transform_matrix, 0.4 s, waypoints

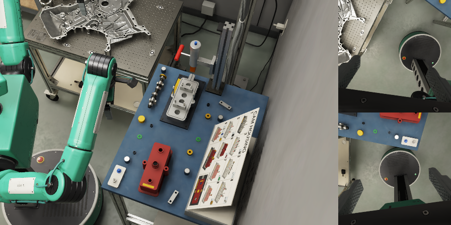R 500 -18 523, 0 0 -100, 0 -100 0, 110. L 380 429 547, 0 0 -100, 0 -100 0, 110. Base. Camera 684 -689 1672, 1 48 -88, 100 -2 1
right matrix: 1.000 0.000 -0.002 0.500 0.000 -1.000 -0.002 -0.018 -0.002 0.002 -1.000 0.523; gripper: 0.110
left matrix: 1.000 0.000 -0.002 0.380 0.000 -1.000 -0.002 0.429 -0.002 0.002 -1.000 0.547; gripper: 0.110
base: 0.000 0.000 0.000

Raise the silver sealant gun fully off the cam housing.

right matrix: 1.000 0.000 -0.001 0.501 0.000 -1.000 -0.001 -0.018 -0.001 0.001 -1.000 0.524
left matrix: 0.925 0.349 0.150 0.394 0.363 -0.929 -0.076 0.516 0.113 0.125 -0.986 0.491
